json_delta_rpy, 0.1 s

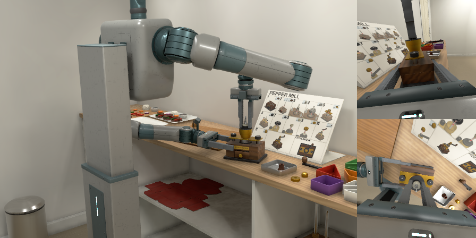R 511 -124 157, 0 0 -100, 41 -91 0, 29. L 492 -79 58, 39 -92 -9, -92 -39 0, 100. Base. Camera -842 -1400 607, 59 78 -22, 79 -61 -3

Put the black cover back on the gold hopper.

{"right": {"grip": 0.34}, "left": {"grip": 0.70}}
